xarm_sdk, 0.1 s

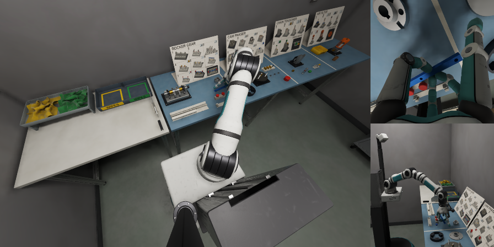R 580 -463 50, 0 0 -100, -100 -7 0, 13, tips 0 -15 132, 99 -32 140, 8 12 132, -8 12 132, -100 -32 140. Base. Camera 4 158 783, 46 -20 -87, -39 -92 0
arm.set_servo_cartesian([580.2, -462.9, 50.3, -179.8, -0.3, -85.8])
arm.set_gripper_position(69)
arm.move_thumb(0.0, -14.5, 132.1)
arm.move_index(99.3, -32.4, 140.4)
arm.move_middle(8.0, 11.9, 132.2)
arm.move_ring(-8.2, 11.8, 132.3)
arm.move_little(-99.6, -32.2, 140.3)
base.move(0.0, 0.0, 0.0)

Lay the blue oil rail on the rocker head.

arm.set_servo_cartesian([580.3, -461.3, 54.8, -179.4, -0.4, -85.3])
arm.set_gripper_position(0)
arm.move_thumb(0.0, -9.8, 128.9)
arm.move_index(99.9, -32.6, 140.0)
arm.move_middle(8.0, 7.0, 130.0)
arm.move_ring(-7.9, 6.1, 129.2)
arm.move_little(-100.2, -32.2, 140.2)
base.move(0.0, 0.1, 0.0)
